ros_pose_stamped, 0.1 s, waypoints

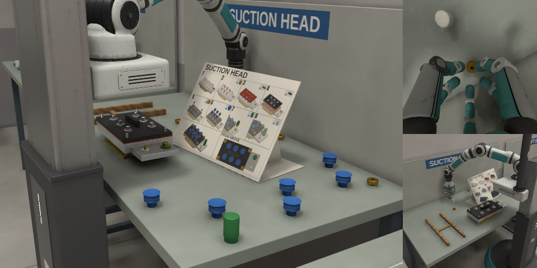R 672 296 64, 0 0 -100, 100 -7 0, 38, tips 0 -27 146, 26 -8 147, 16 22 146, -16 22 147, -25 -8 146. Base. Camera -387 -1109 526, 51 80 -31, 84 -54 0
pose: {position: {x: 0.6715, y: 0.2961, z: 0.0643}, orientation: {x: -0.733, y: -0.681, z: 0.000, w: 0.001}}
gripper: {position: 0.0377}
thumb: {thumb_x: 0.0000, thumb_y: -0.0269, thumb_z: 0.1464}
index: {index_x: 0.0256, index_y: -0.0083, index_z: 0.1467}
middle: {middle_x: 0.0158, middle_y: 0.0217, middle_z: 0.1465}
ring: {ring_x: -0.0157, ring_y: 0.0218, ring_z: 0.1466}
little: {little_x: -0.0255, little_y: -0.0084, little_z: 0.1464}
base: {forward: 0.0000, left: 0.0000, turn_left: 0.000}

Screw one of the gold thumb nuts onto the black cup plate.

pose: {position: {x: 0.6742, y: 0.2970, z: 0.0540}, orientation: {x: -0.733, y: -0.681, z: 0.001, w: -0.002}}
gripper: {position: 0.0382}
thumb: {thumb_x: 0.0000, thumb_y: -0.0275, thumb_z: 0.1466}
index: {index_x: 0.0260, index_y: -0.0084, index_z: 0.1468}
middle: {middle_x: 0.0164, middle_y: 0.0220, middle_z: 0.1467}
ring: {ring_x: -0.0159, ring_y: 0.0221, ring_z: 0.1467}
little: {little_x: -0.0253, little_y: -0.0087, little_z: 0.1467}
base: {forward: 0.0006, left: -0.0005, turn_left: 0.000}
